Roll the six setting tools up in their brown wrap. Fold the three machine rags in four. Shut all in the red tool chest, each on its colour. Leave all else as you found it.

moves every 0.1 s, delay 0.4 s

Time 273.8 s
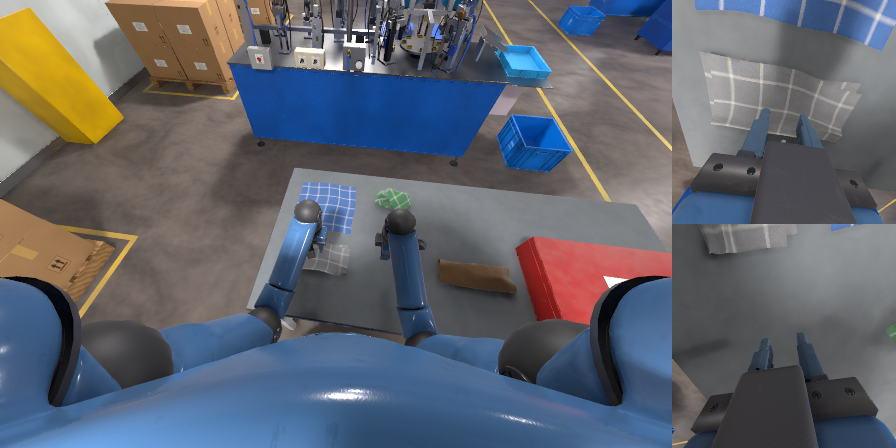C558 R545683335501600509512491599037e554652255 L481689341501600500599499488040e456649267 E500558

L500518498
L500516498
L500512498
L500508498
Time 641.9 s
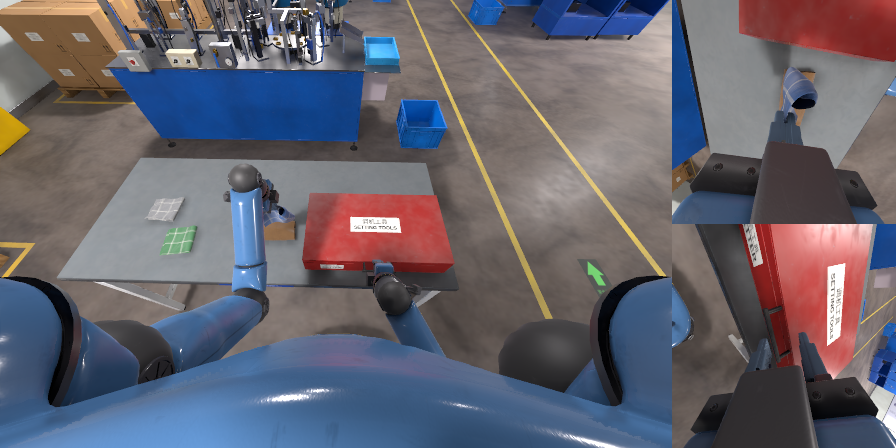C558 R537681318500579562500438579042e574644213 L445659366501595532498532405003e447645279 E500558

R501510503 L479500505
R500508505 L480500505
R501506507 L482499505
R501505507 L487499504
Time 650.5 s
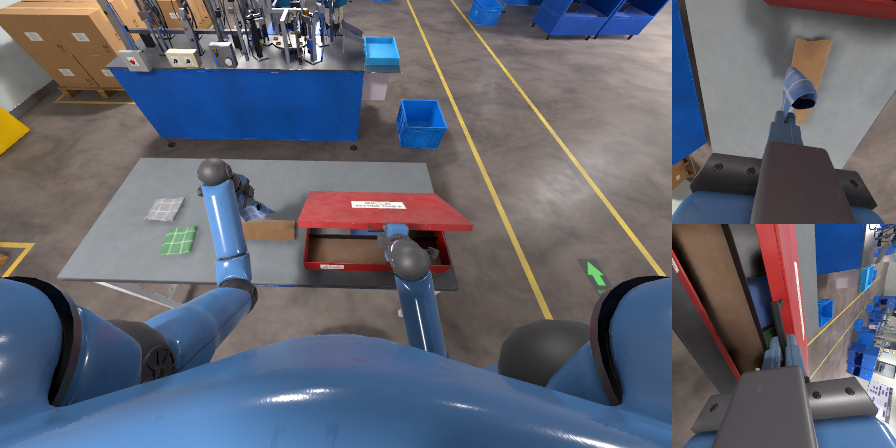C558 R541648339501568573501427568010e561651230 L426658371501595532498532405003e440643284 E500558

R503478516502501500500
R503480516
R503482515502501500500
R503485512
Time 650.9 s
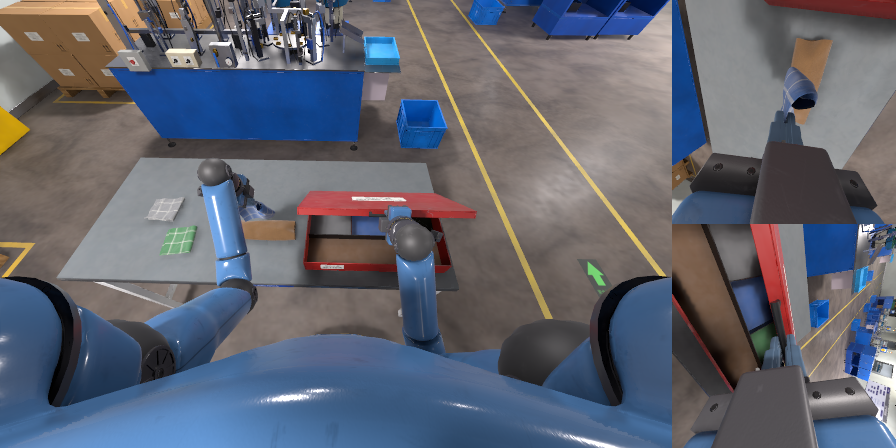C558 R542639347501567574501426567010e557652243 L426658371501595532498532405003e440642284 E500558

R503488508
R503492504
hold
hold
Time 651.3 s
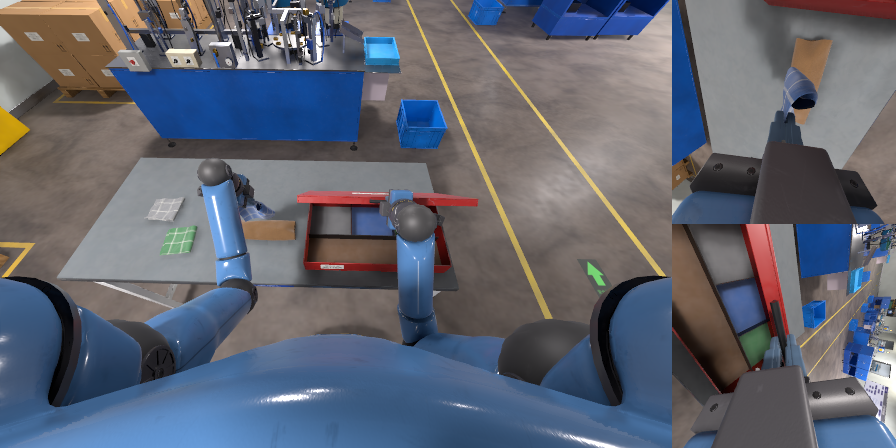C558 R542632354501566575501425566010e554651256 L426658371501595532498532405003e440643284 E500558

hold
R503494504502501500500
R503490511
R503486517502501499500
R503485521
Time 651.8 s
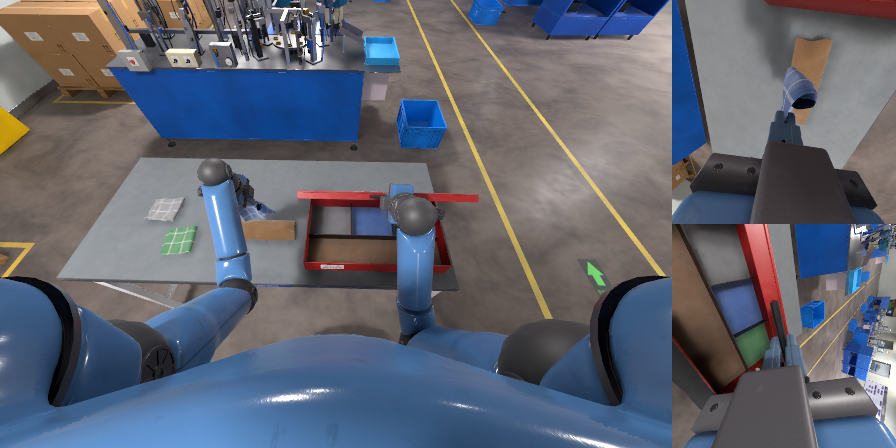C558 R542630356501566575501425566010e553651260 L426659371501595532498532405003e440642284 E500558

R503485523502501500500
R503486524502501500500
R503487524502501500500
R504488524502501500500
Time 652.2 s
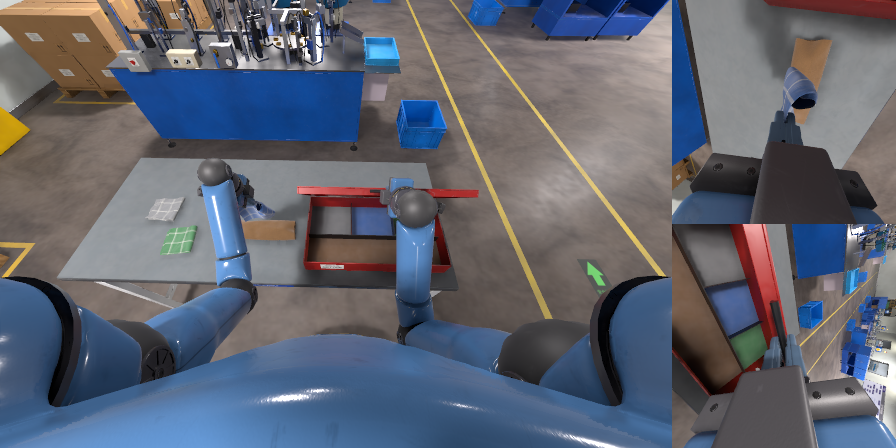C558 R542627361501565576501424565010e552650266 L426658371501595532498532405003e440643284 E500558

R504488525
R504489527502501500500
R504489527
R504491526
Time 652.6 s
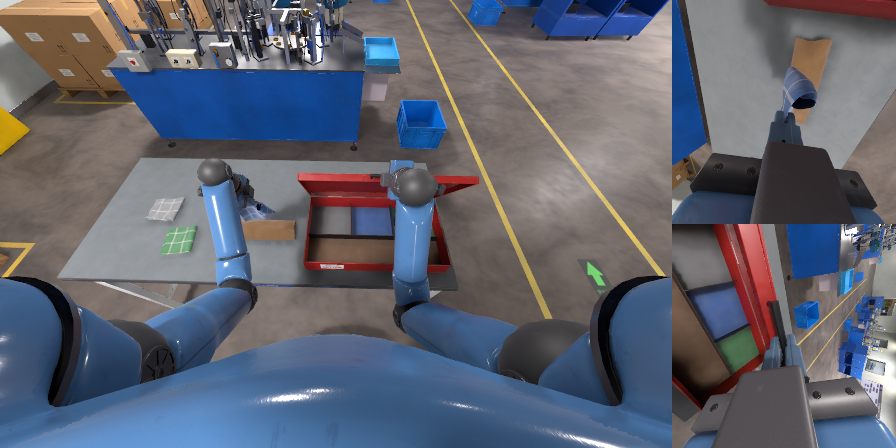C558 R542621370502564577501423564010e550646277 L426658371501595532498532405003e440643284 E500558

R504492526502501500500
R503493527
R503493528502501500500
R503494528
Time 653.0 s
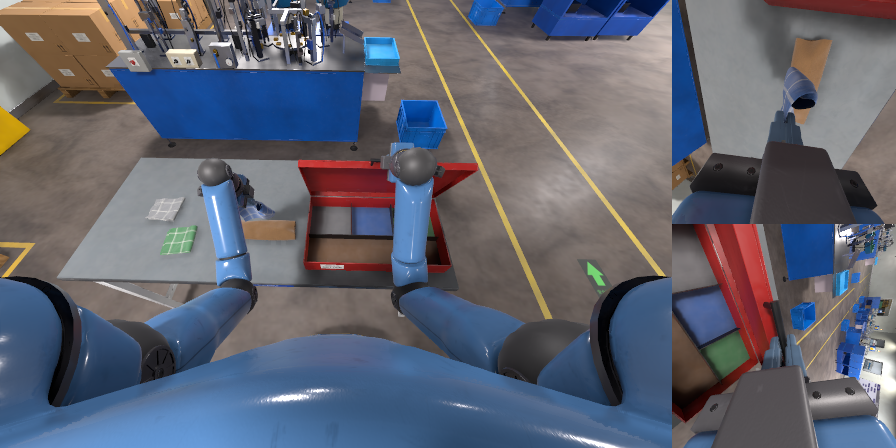C558 R542616381501563578501422563010e550642287 L426658371501595532498532405003e440643284 E500558

R503495527502501500500
R502496526
R502496526
R502497526502501500500
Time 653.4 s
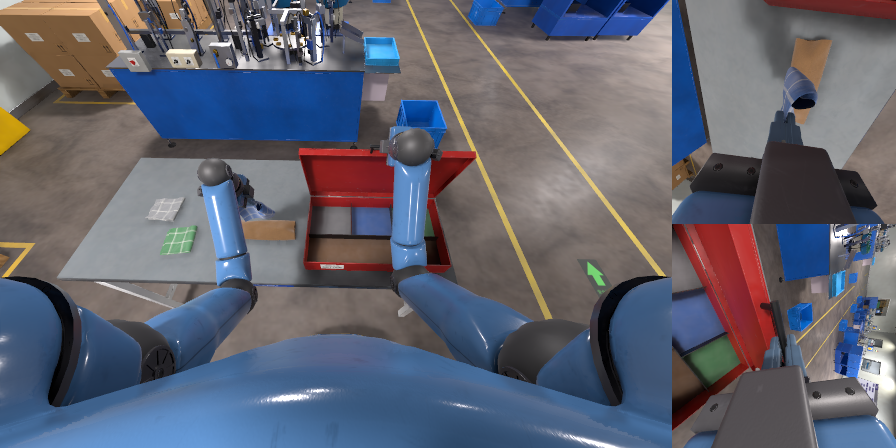C558 R542613393502562579501421562010e549637295 L426658371501595532498532405003e440643284 E500558

R502497524
R502498521
R502498516
R503499511
